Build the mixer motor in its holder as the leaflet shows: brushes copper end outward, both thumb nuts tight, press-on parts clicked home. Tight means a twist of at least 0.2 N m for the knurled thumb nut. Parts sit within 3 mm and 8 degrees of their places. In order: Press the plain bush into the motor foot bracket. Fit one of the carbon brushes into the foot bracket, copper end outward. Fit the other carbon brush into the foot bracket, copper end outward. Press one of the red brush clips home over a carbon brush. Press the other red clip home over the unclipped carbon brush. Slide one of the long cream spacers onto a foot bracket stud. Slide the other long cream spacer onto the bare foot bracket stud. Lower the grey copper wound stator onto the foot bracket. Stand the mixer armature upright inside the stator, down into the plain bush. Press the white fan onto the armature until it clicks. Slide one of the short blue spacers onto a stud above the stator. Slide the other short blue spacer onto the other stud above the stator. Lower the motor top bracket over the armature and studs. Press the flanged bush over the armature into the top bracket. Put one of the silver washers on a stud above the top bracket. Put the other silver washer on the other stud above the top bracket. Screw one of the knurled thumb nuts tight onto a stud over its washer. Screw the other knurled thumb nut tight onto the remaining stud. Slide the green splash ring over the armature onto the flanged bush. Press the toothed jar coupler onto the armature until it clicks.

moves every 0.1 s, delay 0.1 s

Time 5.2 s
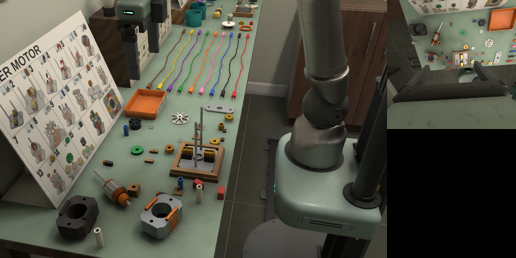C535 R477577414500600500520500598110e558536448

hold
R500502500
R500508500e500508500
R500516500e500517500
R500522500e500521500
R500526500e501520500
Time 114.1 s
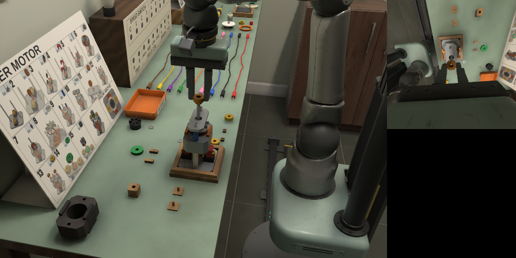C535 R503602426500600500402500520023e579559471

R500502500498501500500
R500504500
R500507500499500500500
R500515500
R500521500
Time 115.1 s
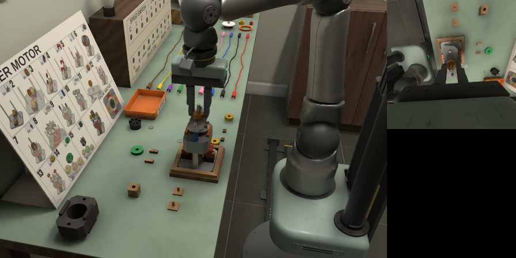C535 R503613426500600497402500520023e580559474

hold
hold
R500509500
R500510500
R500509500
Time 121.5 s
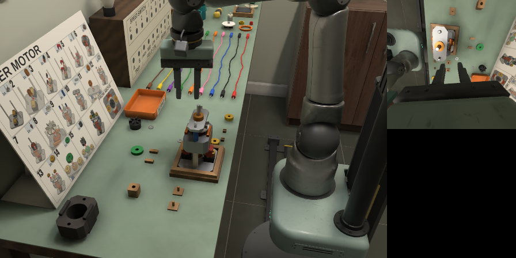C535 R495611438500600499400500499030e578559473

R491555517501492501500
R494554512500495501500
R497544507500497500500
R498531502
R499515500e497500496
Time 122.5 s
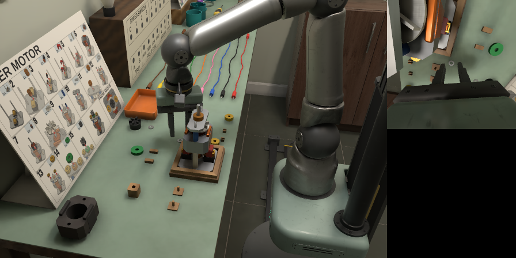C535 R491643447500600500401500485030e575559468

R500507500
R500513500
R500513500
R500510500
R500505500
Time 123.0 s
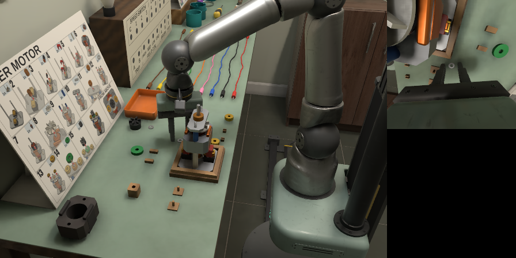C535 R491647447500600500401500485030e574559468

hold
hold
R500501500500500500482
hold
hold
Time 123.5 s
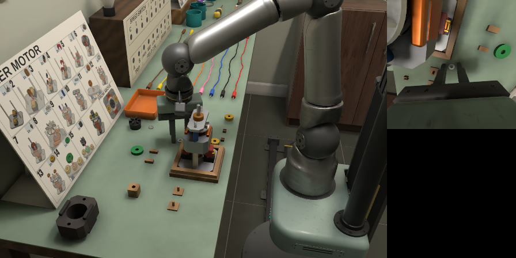C535 R491648447500600500401500485014e573559469

hold
hold
R501501500500500500496
hold
hold
R501490500
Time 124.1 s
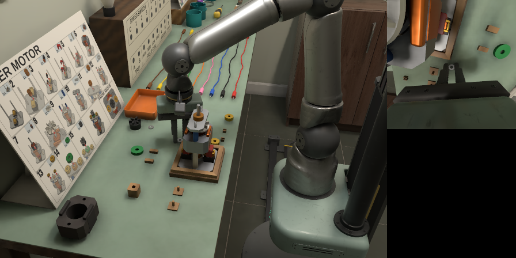C535 R491648447500600500401500485014e573559469

R501477500e508499496
R501462498500501500500e508500508
R502452495500502500500e507501515
R504447490500503499500e505501511
R505447485500505499500e503501503
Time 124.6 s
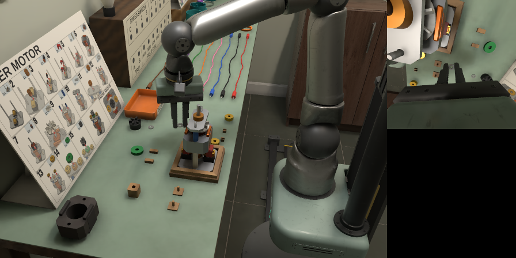C535 R491633446499600500401499486014e577559472

R507450479500507500500e502499495
R509454473500508500500e500498489
R511462465500511499500e499498483
R513472459500513499500
R513490456500513499500
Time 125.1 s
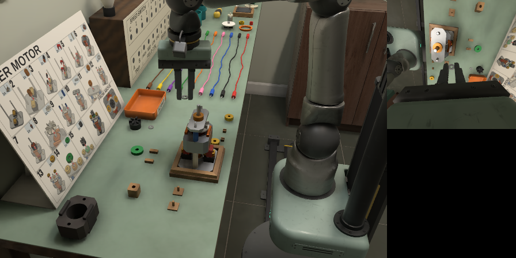C535 R495606433500600500400500501014e578559469

R512507459500513500500
R509517473500509500500
R504519488499504500500
R501513497
hold
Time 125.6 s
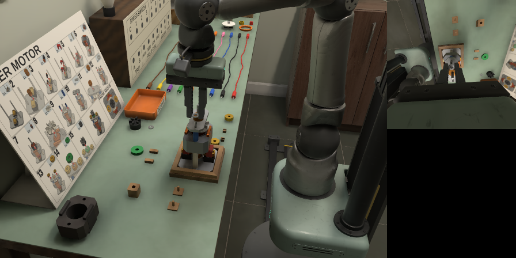C535 R501609416500600500402500520014e578558462

hold
hold
R499502499
R499504499
R500506500
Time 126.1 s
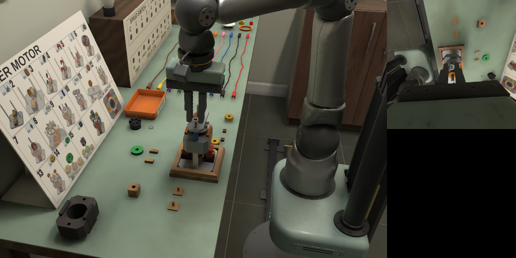C535 R501611416500600500402500520014e578558462

R500508501
R500509500
R500508500
hold
R500501500
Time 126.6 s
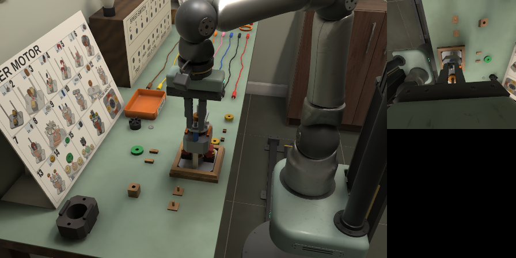C535 R501615416500600500402500520014e578558462

hold
hold
R500500500499500500515
R500500500499500500508
hold
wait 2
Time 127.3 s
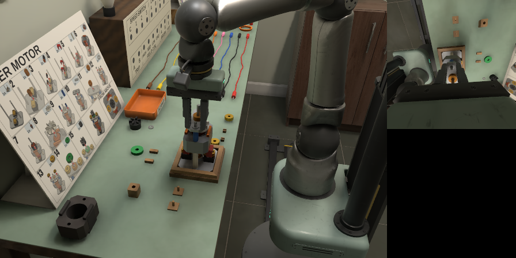C535 R501615416500600499402500520023e578558463

hold
R500488500
R498476502500501500504
R492471512500505500500
R484473524500510500500
R478490534500514500500
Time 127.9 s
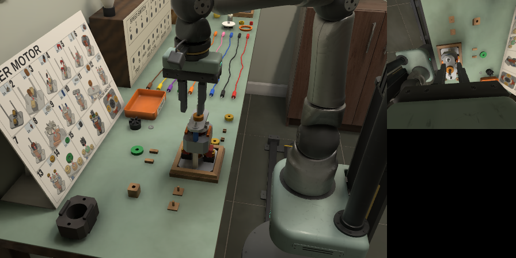C535 R498604420500600499403500525026e578558461

R475510538501516500500
R474523540501517499500
R475529538500517500504e490502471
R475532537500516501500e486504468
R477534535501515500500
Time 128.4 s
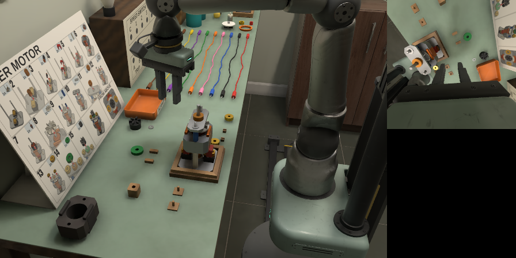C535 R484613441500600499416501554030e575559450

R477537535501515500500
R478538533500514501500
R479538532500513501500
R481538527501512500500
R488533517501508500500e476511488
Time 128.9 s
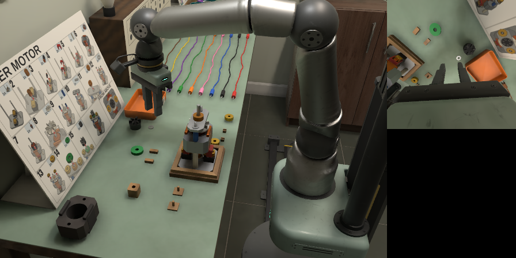C535 R472634459500600500434501575030e560564435

R495525508e487507492
R498513503500501501500
hold
hold
hold
R501507499
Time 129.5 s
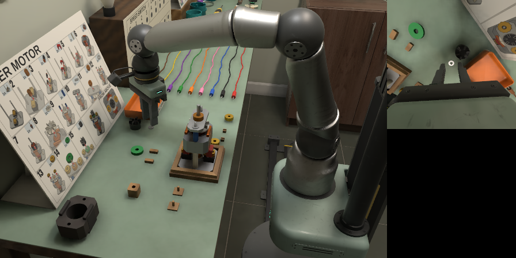C535 R469643463500600500438500578030e553568431

R501513499
R500512500
R500509500
R500505500
hold
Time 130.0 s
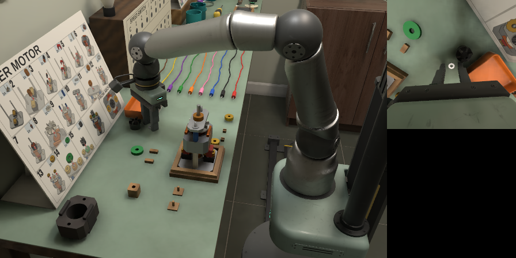C535 R470648463500600500438500578030e552568431

R500500500500500500481
hold
hold
hold
hold
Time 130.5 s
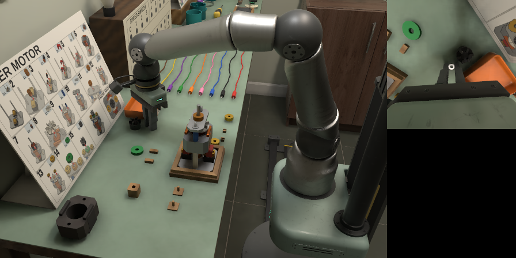C535 R470648462500600500438500578015e552568431

R500500500500500500496
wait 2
R500489500
R501477499500499500500
R507466494500496500500e516492507
R513459488500492500500e525489510
R521459482500488500500
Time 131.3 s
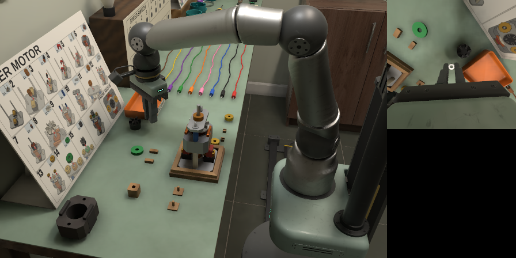C535 R471639461500600500436500577015e556566433

R526463477500485500500
R530467473500483499500
R532470472500482499500
R533473471500481499500
R533475471499480499500
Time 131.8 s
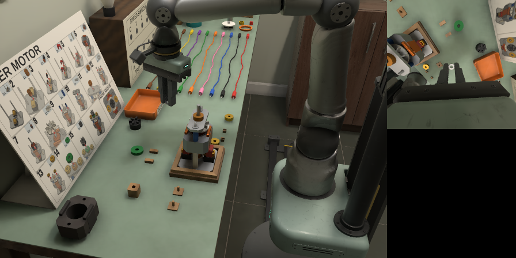C535 R486619448499600501416499555014e576558455

R533478471500481499500
R533483472500482499500
R525495478500486499500
R516504486500491500500
R507505493499495500500
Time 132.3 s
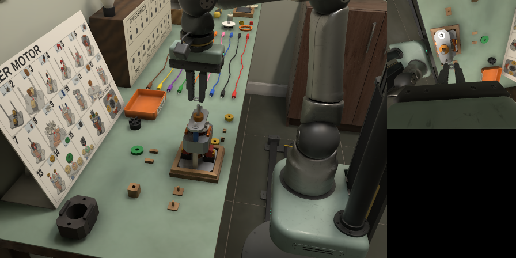C535 R502609434500600500403500524014e581560478

hold
hold
hold
R500502500
R500504500
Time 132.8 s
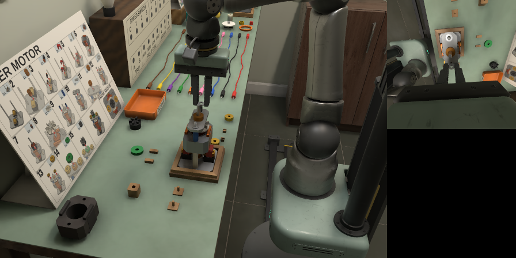C535 R504610433500600500402500519014e581560480

R500506500
R500508500
R500509500
R500508500
hold
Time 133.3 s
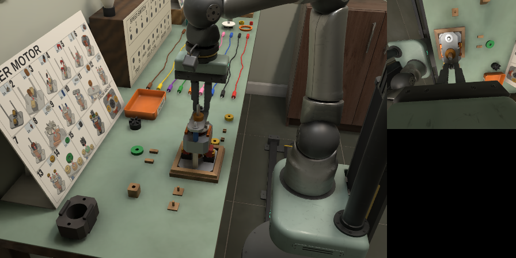C535 R504614433500600500402500519014e581560480

R500501500
hold
hold
R500501500500500500515
R500501500500500500508
hold
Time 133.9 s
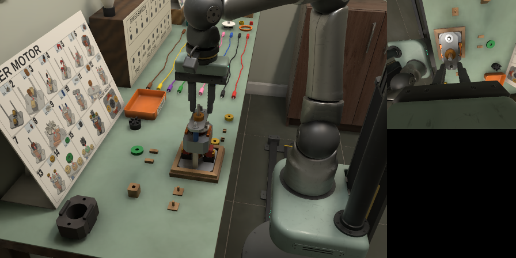C535 R504615433500600500402500519029e581560480

hold
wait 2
R500489501e498500501
R502480505500500500507e499501505
R511491521e506507524
R520508537500500500506e515513543
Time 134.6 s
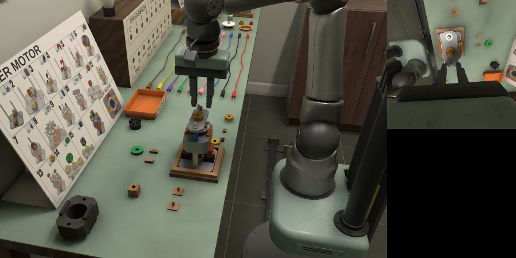C535 R505610433500600500402500519030e581561481

R523521544e520517547
R523529542e522519543
R522533541e523521539
R522535540e525522534
R521536538e525523529
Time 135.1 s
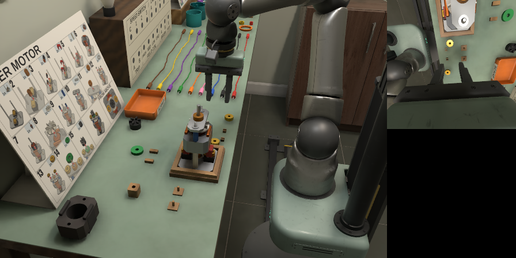C535 R516622456500600499402500519036e592570505

R519535535501500499505e523522525
R513529525e517516517
R508521514500500500497e511509509
R504512507e506504504
Re501501501
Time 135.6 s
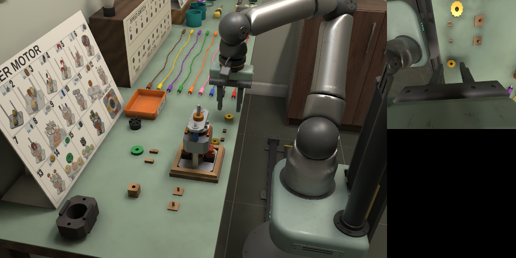C535 R525639472500600500402500519040e603581517

hold
hold
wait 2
R500507500
R500513500
R500513500
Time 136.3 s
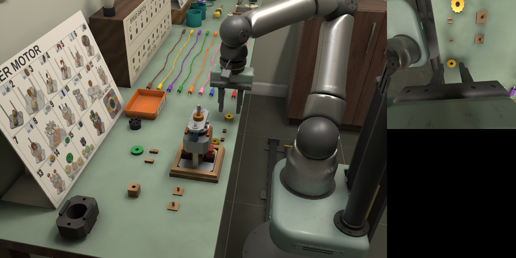C535 R525642472500600500402500519038e603581518

R500510500
R500505500
hold
R500500500
R500500500500500500480
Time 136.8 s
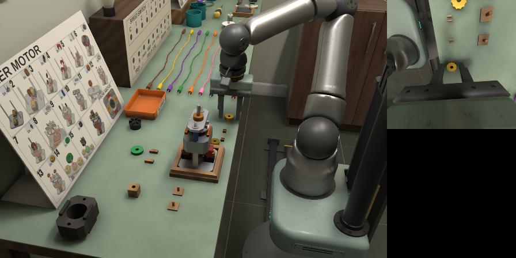C535 R525646472500600500402500519038e603581518

hold
hold
hold
R500500500500500500493
R500500500500500500504
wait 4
R499488498e498499499
R496475493e495496496
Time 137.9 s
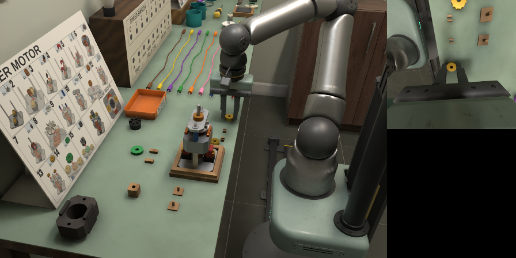C535 R525645472500600500402500519023e603581518

R490465483e487488488
R485459473e480481480
R482459466e476478474
R480461462e474478469
R479462460e474478465
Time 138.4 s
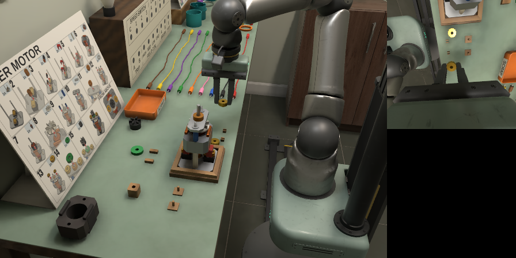C535 R518624459500600500402500519023e595573509

R478464459e476479461
R477469458e477481456
R478474459e480484454
R483486468e486489463
R489499479e492493476
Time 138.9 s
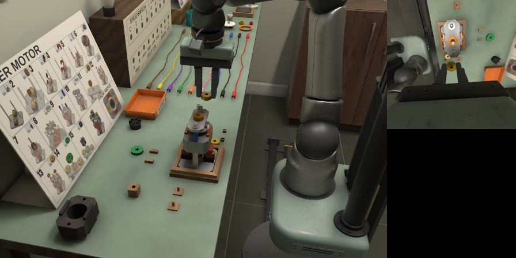C535 R506607436500600500402500519023e582562486

R494503490e497497489
hold
hold
hold
R500501501
R500502501
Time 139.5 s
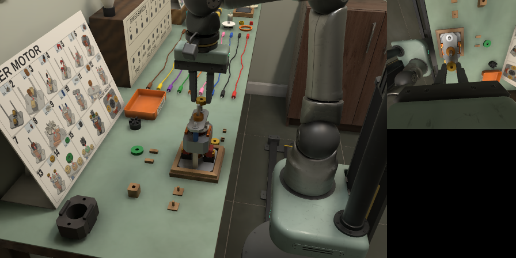C535 R504608432500600500402500519023e580560480

R500504501
R500505500499500500500
R500506500
R500506500
hold
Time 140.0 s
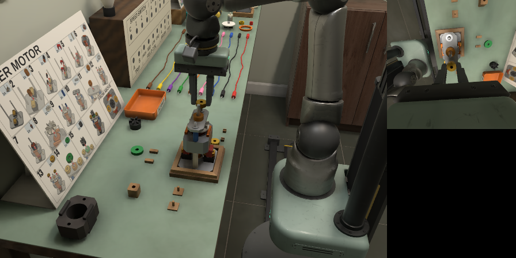C535 R504610433500600499402500519023e581561480

R500501500
hold
hold
R500500500500523500500
R500500500500546500500e508497489
R500500500500553500500
